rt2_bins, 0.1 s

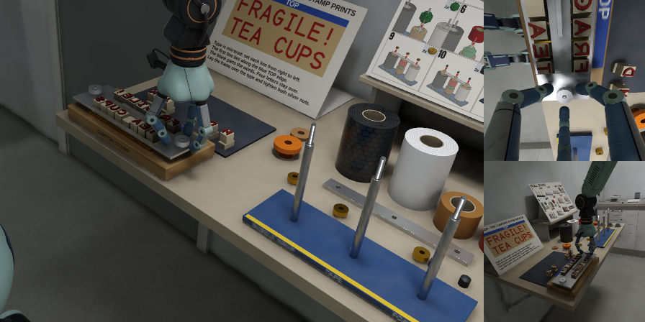R 363 -100 64, 0 0 -100, 85 -53 0, 42, tips 0 -28 146, 25 14 146, -25 15 146. Base. Camera -232 -695 589, 66 50 -56, 66 -74 11

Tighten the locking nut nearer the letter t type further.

0 128 128 131 128 128 128 180 128 128 128 128 128 128 128 128 128 128 128 128
